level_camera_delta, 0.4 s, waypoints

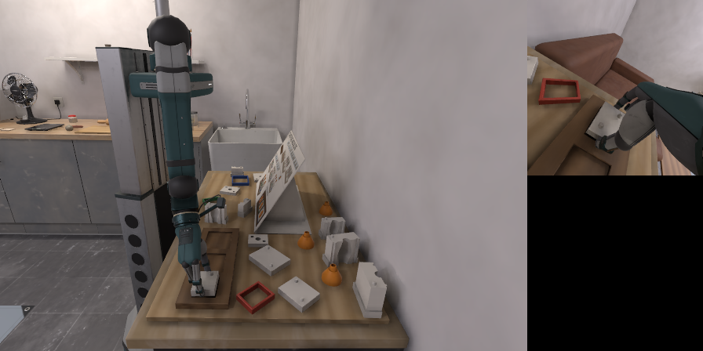R -133 477 530, 25 97 -2, -1 -1 -100, 41, tips 16 7 124, 16 82 125, 6 45 63. Base. Camera 528, 1 36 93, 100 -2 0

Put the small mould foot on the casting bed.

R500505500500500500485t502524497i502475496m500500500 B500500500
